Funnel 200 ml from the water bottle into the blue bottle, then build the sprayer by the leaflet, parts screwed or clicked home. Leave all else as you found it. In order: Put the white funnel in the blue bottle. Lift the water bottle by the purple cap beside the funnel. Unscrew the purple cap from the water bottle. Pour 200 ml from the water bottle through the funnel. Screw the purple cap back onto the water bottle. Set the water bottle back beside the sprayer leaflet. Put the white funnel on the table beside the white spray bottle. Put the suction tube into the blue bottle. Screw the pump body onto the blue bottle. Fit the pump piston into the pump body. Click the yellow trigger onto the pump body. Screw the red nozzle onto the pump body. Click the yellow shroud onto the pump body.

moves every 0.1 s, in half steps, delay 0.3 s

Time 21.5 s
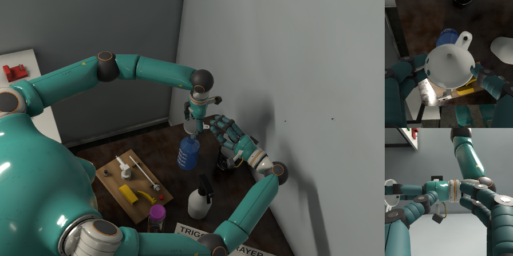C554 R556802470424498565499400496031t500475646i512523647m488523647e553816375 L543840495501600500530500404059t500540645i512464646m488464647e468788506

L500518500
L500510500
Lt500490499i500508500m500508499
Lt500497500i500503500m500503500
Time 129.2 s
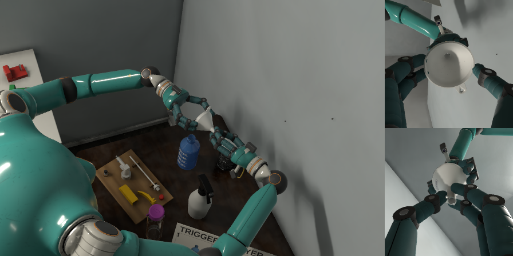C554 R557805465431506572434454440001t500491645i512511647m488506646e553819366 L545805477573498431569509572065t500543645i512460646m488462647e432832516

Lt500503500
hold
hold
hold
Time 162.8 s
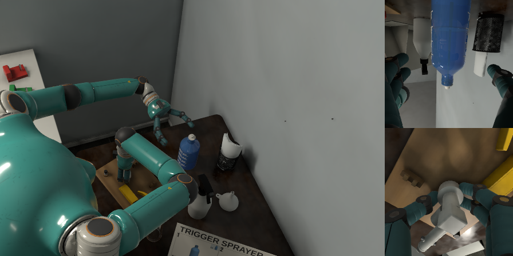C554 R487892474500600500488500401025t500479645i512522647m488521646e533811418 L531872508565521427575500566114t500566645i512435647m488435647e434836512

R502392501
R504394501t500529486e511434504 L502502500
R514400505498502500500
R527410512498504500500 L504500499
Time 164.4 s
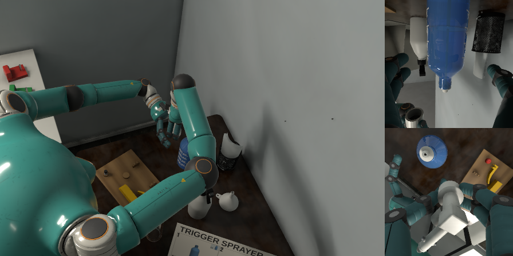C554 R533840491500600500470500405025t500479644i512522646m488521646e541783417 L534873505565521427575500567114t500566645i512435647m488435647e437836510

R500500500
hold
R500502500500502500500 L503502497t500496500i500504500m500503500
R500508502499502502500 L516506482m500504500
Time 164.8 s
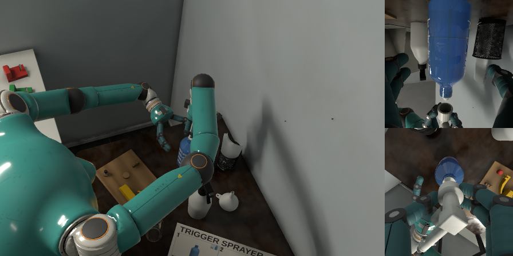C554 R543843494500600500465500406025t500479644i512522646m488521646e539784420 L534876504565521427575500567114t500566645i512435647m488435647e438837509

R500512500 L531510466t500495500i500505500m500504500
R500514500499500504500 L538512458i500505500m500504500
R502514500497502505500 L538512460i500505500m500504500
L523508476t500498500m500504500
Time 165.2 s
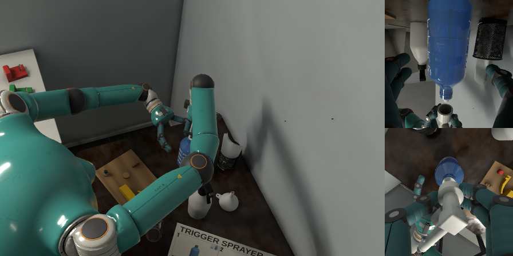C554 R543844494499600499464499407025t500479644i512522646m488521646e539785420 L536877502565521427575500567107t500562645i512439647m488438647e440837507

L506502492t500498500m500504500
R500500500 Lt500500501m500499500
Lt500495501i500505501m500504501
Lt500498500i500501500m500501500
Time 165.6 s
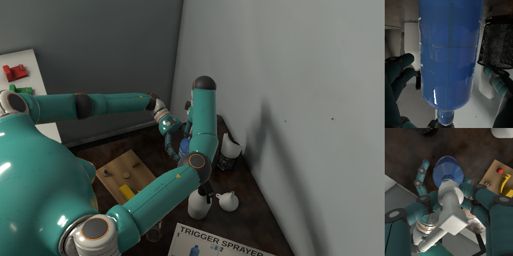C554 R543846494497600498463497407025t500479644i512522646m488521646e538786421 L543879495565521427575500567099t500559646i512444646m488443647e445837503

Lt500496499i500505500m500504500
L500500500t500497499m500503499
Li500505500m500503500
Lt500497500i500505500m500504500
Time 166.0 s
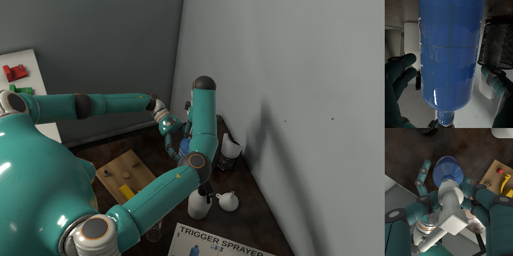C554 R543846494497600498463497407025t500479644i512522646m488521646e538786421 L542879495565521427575500567093t500556646i512446647m488445647e445837503

Lt500497500i500505500m500505500
Lt500497500i500505500
Lt500497500i500505500m500504500
Lt500497500i500505500m500505500
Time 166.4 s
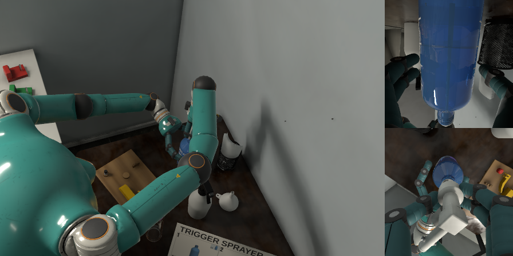C554 R543846494497600498463497407025t500479644i512522646m488521646e538786421 L542879495565521427575500567085t500552645i512452647m488449647e445837503

Lt500496500i500499500m500505500
Lt500496500i500499500m500505500
Lt500496500m500505500
Lt500497500m500505500
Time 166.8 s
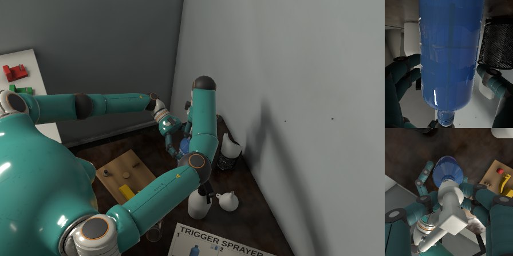C554 R543846494497600498463497407025t500479644i512522646m488521646e538786421 L542879495565521427575500567076t500549645i512456647m488455647e445837503

Lt500495500m500499500
Rt500528487i500474489 Lt500499500i500501500m500501500
Lt500487499i500511499m500511499
Lt500475496i500520498m500522497
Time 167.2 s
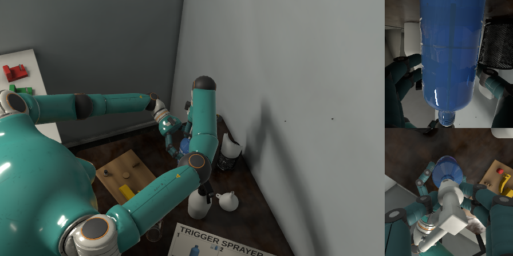C554 R543846494497600498463497407025t500479644i512522646m488521646e538786421 L542879495565521427575500567072t500545645i512455647m488458647e445837503

Lt500466491i500526495m500528494
Li500525496
Lt500465490i500527495m500529494
Lt500466491
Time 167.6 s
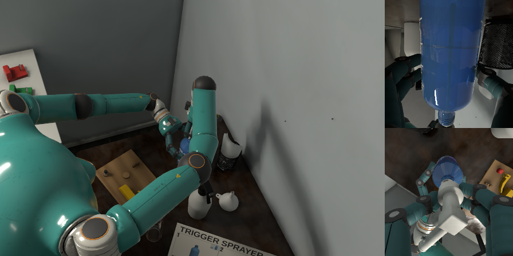C554 R543846494497600498463497407025t500479645i512522646m488520646e538786421 L543879495565521427575500567067t500542645i512458646m488459647e445837503

hold
hold
R499506496515500494500
R498514492532500488500
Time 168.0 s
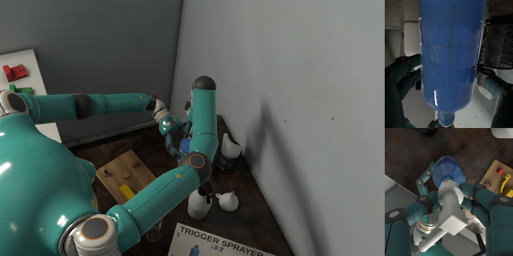C554 R543846494497600498463497407025t500479645i512522646m488520646e538786421 L543879495565521427575500567066t500541645i512458646m488459647e445837503

R499516486536500487500
R495514489527500492500
R495516495518500496500
R498518499
